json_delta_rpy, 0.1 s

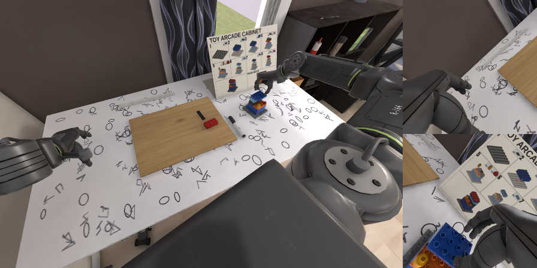R 444 -601 824, 0 3 -100, 100 4 0, 36, tips 12 14 105, 20 65 106, 6 62 106, -8 34 55, -18 33 50. L 478 121 904, 17 -3 -99, -97 17 -17, 81, tips 12 8 104, 20 -86 105, 5 -87 105, -9 -34 55, -18 -33 50. Base. Head -33 55. Camera 113 -41 1285, 48 -32 -82, -55 -84 0

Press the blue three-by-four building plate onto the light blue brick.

{"right": {"position": {"x": 0.7, "y": 1.9, "z": 0.2}, "rotation": {"roll": -0.5, "pitch": 0.2, "yaw": -0.2}, "grip": 0.19, "thumb": {"thumb_x": 0.0, "thumb_y": 2.6, "thumb_z": 0.0}, "index": {"index_x": 0.0, "index_y": -4.1, "index_z": 0.1}, "middle": {"middle_x": 0.0, "middle_y": -3.6, "middle_z": 0.0}}}
